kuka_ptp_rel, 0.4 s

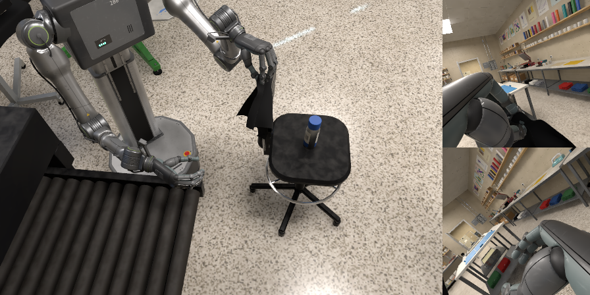R joints 23 1 90 48 -41 42, 758 -48 1048, 29 94 -18, 96 -29 0, 44, tips 18 25 148, 25 87 149, 5 87 149, -15 88 145, -33 90 130. L joints 46 20 119 3 -97 40, 752 261 1283, 56 -15 -81, -80 -36 -48, 0, tips 18 -43 148, 25 -60 149, 4 -62 149, -15 -65 144, -33 -71 130. Torso joints 839. Camera 1396 -335 2145, -48 30 -82, 61 79 -7

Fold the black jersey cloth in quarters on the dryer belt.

R: GRIP(44.3)
L: PTP_REL {A1 6.00, A2 2.17, A3 -4.02, A4 12.37, A5 5.25, A6 0.61}
L: GRIP(0.1)
